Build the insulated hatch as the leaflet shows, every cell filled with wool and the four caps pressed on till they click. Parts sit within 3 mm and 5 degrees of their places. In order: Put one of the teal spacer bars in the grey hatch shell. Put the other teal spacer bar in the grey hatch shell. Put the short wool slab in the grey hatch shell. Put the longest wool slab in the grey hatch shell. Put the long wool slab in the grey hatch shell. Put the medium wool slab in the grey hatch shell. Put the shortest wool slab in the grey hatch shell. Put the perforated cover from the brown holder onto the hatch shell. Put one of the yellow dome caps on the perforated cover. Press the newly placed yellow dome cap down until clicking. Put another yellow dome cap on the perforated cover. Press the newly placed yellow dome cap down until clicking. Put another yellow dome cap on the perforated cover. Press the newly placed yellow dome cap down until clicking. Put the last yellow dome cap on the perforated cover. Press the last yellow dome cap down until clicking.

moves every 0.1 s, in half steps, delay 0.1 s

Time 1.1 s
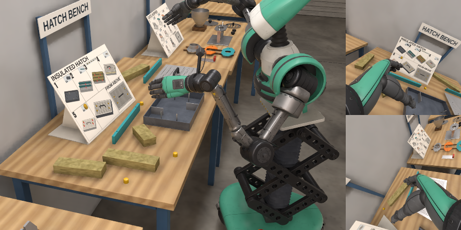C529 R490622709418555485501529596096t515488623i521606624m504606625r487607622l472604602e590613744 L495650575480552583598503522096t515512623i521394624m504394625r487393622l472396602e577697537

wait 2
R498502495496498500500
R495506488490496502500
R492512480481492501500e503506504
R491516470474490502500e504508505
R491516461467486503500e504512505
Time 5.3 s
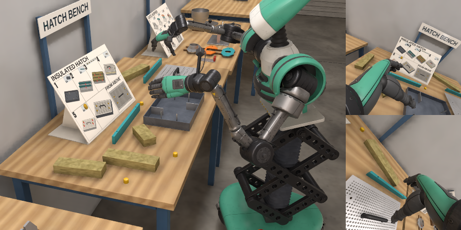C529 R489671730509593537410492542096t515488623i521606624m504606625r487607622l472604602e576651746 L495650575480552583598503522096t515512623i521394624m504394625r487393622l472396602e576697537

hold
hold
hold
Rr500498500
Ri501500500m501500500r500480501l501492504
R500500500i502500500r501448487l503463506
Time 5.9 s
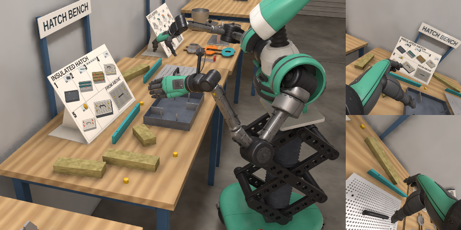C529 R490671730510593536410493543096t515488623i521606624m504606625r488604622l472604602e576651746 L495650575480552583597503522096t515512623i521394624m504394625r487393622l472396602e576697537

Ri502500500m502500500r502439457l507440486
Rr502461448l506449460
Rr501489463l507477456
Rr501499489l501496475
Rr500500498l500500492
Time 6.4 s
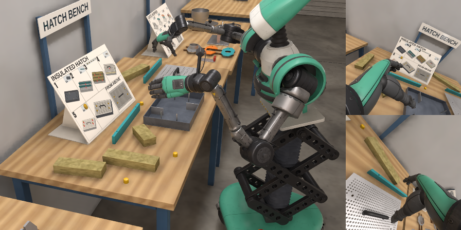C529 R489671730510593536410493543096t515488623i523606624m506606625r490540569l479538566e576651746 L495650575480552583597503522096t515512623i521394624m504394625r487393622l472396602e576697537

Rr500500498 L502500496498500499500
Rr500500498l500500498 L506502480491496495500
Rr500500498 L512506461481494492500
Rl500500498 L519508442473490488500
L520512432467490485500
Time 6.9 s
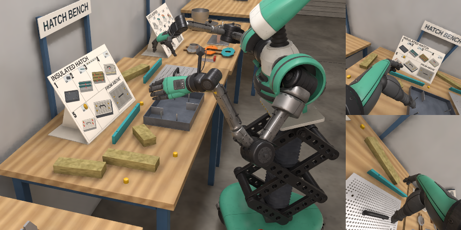C529 R489671730510593536410493543096t515488623i523606624m506606625r490540567l479538561e576651746 L496651569479559578597501525096t515512623i521394624m504394625r487393622l472396602e577693531

L520514427465488484500
Rl500501499 L520516427465488484500
L522514428465488484500e529454436
L522516428464488483500e538448432
L523518426464488483500e545442431
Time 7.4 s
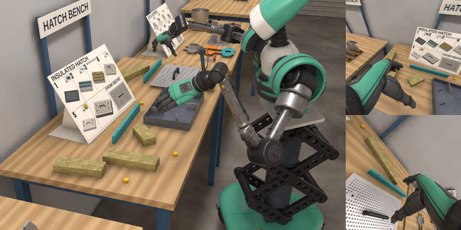C529 R489671730510593536410493543096t515488623i523606624m506606625r490540566l478539560e576651746 L502656549482582554593497536096t515512623i521394624m504394625r487393622l472396602e583683516

L520520427465488484500e543446439
L519520429465488486500e548442444
L518522428465488486500e542446454
L520522427465488484500e536456467
L520524427465488484500
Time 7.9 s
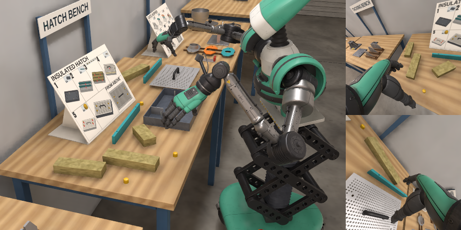C529 R489671730510593536410493543096t515488623i523606624m506606625r490540566l478539559e576651746 L507662529491597523588497547096t515512623i521394624m504394625r487393622l472396602e594669503

L519524429464488483500
L519528429464488483500
L519528429465488484500
L519530429465488484500
L518530428465488486500
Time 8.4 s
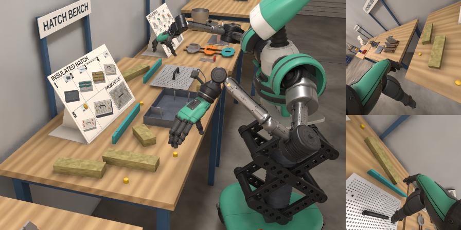C529 R489671730510593536410493543096t515488623i523606624m506606625r490540566l478539559e576651746 L513669509505600492583500556096t515512623i521394624m504394625r487393622l472396602e601663499

L518532428465488486500
L517528439469490486500
L514522451474492489500
L508512472486496493500
L503504490
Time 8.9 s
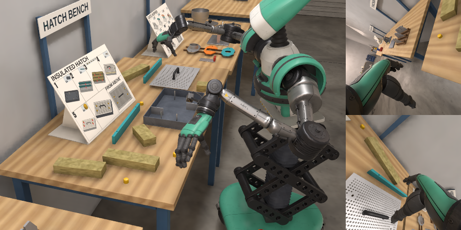C529 R489671730510593536410493543096t515488623i523606624m506606625r490540566l478539559e576651746 L518676492518593467578507562096t515512623i521394624m504394625r487393622l472396602e605659498

hold
hold
R500500500 L500502500
R500502500e503492499 Le504494502
Re504486500 L500502500
Re506480501 Le508482502
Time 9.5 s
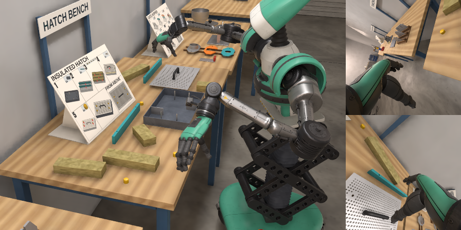C529 R489671730510593536410493543096t515488623i523606624m506606625r490540566l478539559e577649746 L518676492518593467578507562096t515512623i521394624m504394625r487393622l472396602e606658498

Re507480499 Le508480502
Re507474499 Le509474505
Re508470497 Le511474506
Re508468497 Le510472507
Re508466497 L500502500e510470507
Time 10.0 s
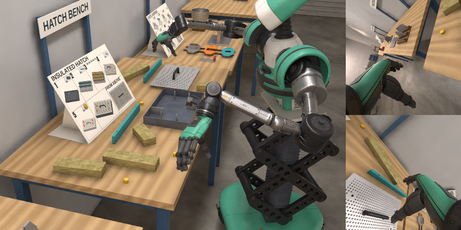C529 R489671730510593536410493543096t515488623i523606624m506606625r490540566l478539559e579643746 L518676492519593467578507562096t515512623i521394624m504394625r487393622l472396602e608652499

R501504498e508468497 Le510470507
Re508468497 Le510470507
Re506468497 Le510470507
Re506468497 Le507470508
R502500501e506470497 L500500500e507472508
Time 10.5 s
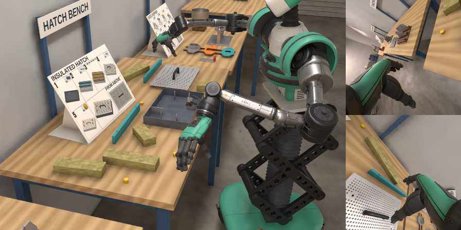C529 R489672730510593536410493543096t515488623i523606624m506606625r490540566l478539559e581634745 L518676492519592467578506562096t515512623i521394624m504394625r487393622l472396602e610644501

R502498501e505470496 L500498500e507472508
Re505472496 Le507474508
R500498500e503476495 Le505476507
Re502482496 L500498500e503482506
R500498500e501486498 Le503486504
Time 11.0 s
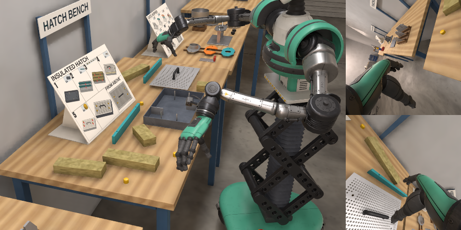C529 R490671730510593537410493543096t515488623i523606624m506606625r490540566l478539559e582628744 L518676492519592467578507562096t515512623i521394624m504394625r487393622l472396602e611638503

Re501490498
hold
hold
hold
hold
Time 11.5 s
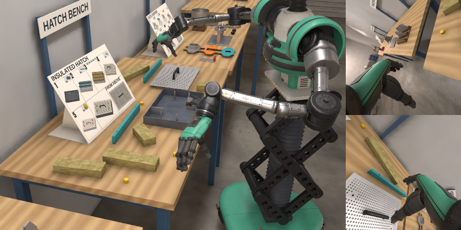C529 R490671730510593537410493542096t515488623i523606624m506606625r490540566l478539559e582627744 L518676492519592467578507562096t515512623i521394624m504394625r487393622l472396602e611637503

R499498502i500498501
R489502508493496501500t500506501i500491501m500494500
R477510517485494503500t500511501i500486501m500488500
R464516529478490504500t500511501i501488500m500488500
R457522534472488506500t500512500i501490500m500488500
R453526538469486506500t500512500i500489500m500488500
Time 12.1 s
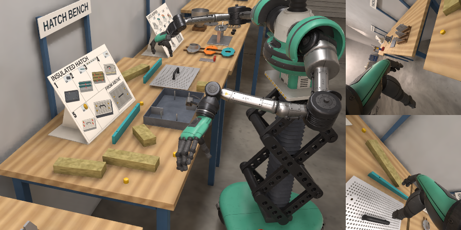C529 R484674733507596526408496538078t515499624i524590626m506594625r490540566l478539559e583626744 L518676492519592467578507562096t515512623i521394624m504394625r487393622l472396602e611637503

R450528539469486508500t500512500i500489500m500488500
R451536537471488507500t500512500i500489500m500488500
R455546535476490508500t500511500i500488500m500488500
R470552523483494507500t500510500i500492500m500488500
R485550512491496504500t500509500i500494500m500495500
